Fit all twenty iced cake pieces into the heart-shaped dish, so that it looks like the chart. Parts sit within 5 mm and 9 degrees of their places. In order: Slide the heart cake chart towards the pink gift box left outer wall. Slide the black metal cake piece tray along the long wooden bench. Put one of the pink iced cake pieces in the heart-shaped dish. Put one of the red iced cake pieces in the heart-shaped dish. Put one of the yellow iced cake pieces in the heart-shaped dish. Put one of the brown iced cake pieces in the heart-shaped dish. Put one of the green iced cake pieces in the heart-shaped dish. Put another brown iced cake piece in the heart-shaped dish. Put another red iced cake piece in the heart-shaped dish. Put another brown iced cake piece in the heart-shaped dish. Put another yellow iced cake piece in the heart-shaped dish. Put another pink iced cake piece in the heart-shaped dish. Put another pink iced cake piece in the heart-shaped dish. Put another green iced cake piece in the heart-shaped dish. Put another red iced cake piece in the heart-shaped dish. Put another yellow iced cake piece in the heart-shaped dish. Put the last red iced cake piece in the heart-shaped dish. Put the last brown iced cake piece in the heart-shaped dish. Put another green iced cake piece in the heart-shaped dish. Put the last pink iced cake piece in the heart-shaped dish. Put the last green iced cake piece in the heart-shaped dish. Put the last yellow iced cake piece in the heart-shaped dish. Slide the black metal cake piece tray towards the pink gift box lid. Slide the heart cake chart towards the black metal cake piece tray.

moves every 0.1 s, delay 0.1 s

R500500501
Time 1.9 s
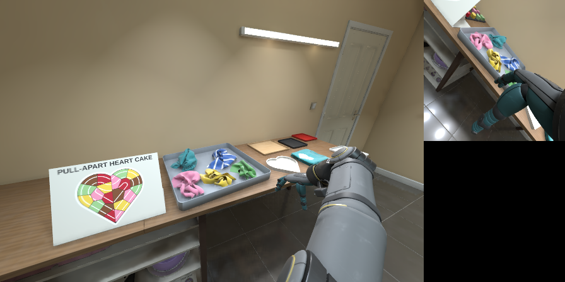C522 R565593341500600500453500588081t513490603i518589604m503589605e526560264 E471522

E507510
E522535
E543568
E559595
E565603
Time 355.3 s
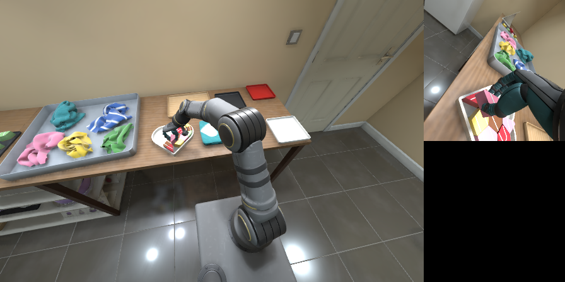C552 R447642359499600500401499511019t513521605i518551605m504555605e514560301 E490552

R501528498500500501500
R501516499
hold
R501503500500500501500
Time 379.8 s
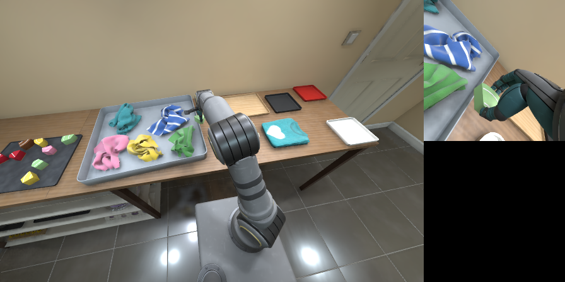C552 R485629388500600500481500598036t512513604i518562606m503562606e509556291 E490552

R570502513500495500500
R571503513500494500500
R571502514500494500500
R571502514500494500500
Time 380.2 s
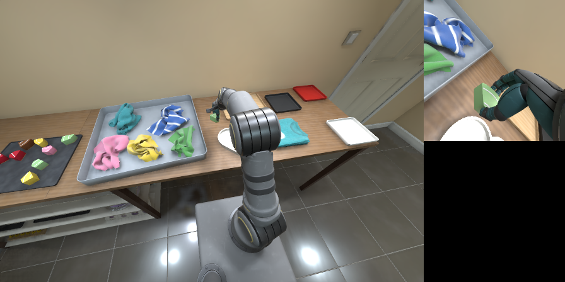C552 R506630392500600500476500597036t512513604i518562606m503562606e519555295 E490552

R570501515500495500500
R570502514500495501500
R568505514500495501500e526513520
R562518512501495501500e525516521
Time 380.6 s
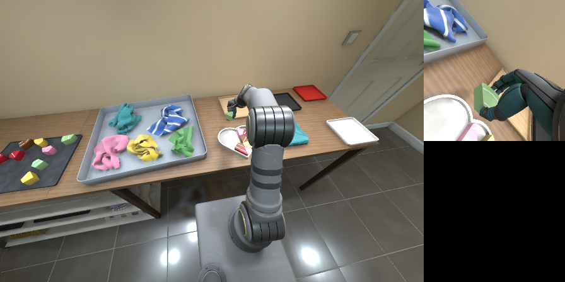C552 R528631396500600500470500595036t512513604i518562606m503562606e529557299 E490552

R551532510502496500500
R534544506503497500500
R519549502503499500500
R508542500
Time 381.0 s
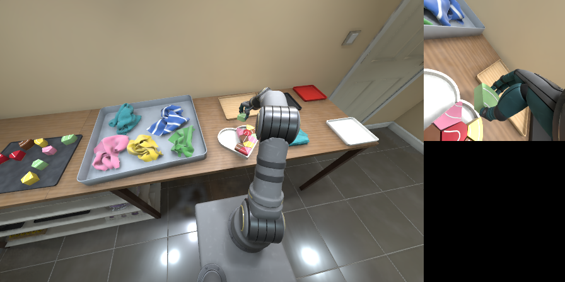C552 R545639399499600501466499594036t512513604i518562606m503562606e536562306 E490552

R503531499
R501518499
hold
hold
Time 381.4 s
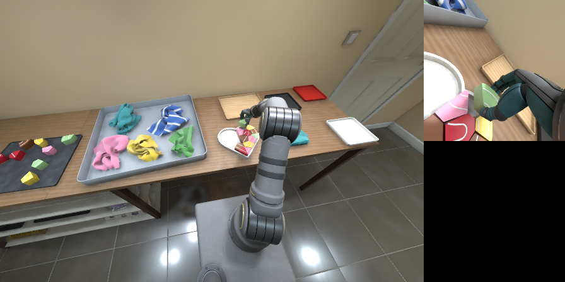C552 R547650399499600502465497594036t512513604i518562606m503562606e540566309 E490552

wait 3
R500500500
hold
R499500500
hold
hold
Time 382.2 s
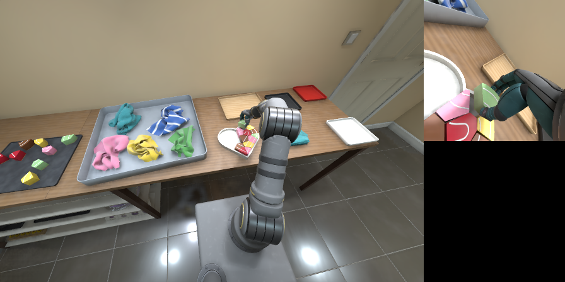C552 R547651399499600503466497594036t512513604i518562606m503562606e540566309 E490552

R500500501500500501500
R500501501
R501502500500501501500
R500504500500501502500
R501505499500502502500
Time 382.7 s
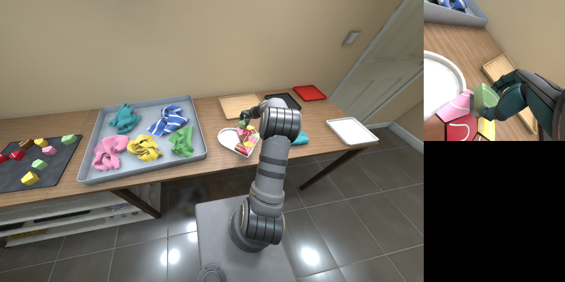C552 R546651399498600503466497594036t512513604i518562606m503562606e540566309 E490552

R501506499
R501507500
R500507500
R500507500
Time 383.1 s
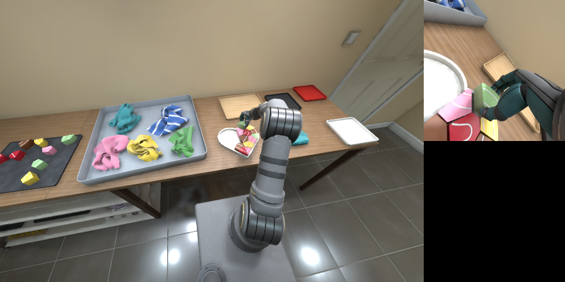C552 R547653399497600503467496594036t512513604i518562606m503562606e541567310 E490552

R500507500
R500506499
R501505498
R501503497
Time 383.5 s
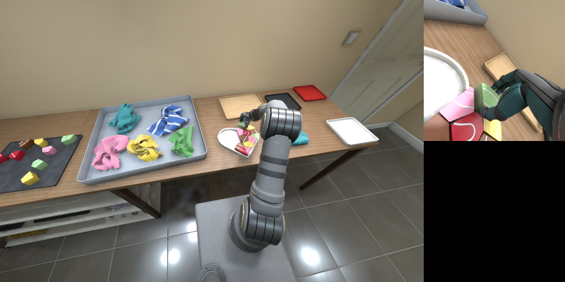C552 R546655399497600503467496594036t512513604i518562606m503562606e541567310 E490552

hold
R501501498
hold
hold
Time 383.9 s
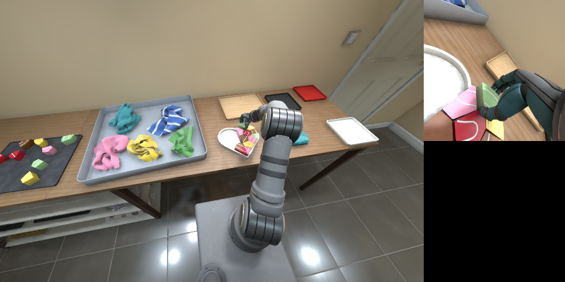C552 R547656398497600503467496594036t512513604i518562606m503562605e542567310 E490552

hold
R500499500
hold
hold
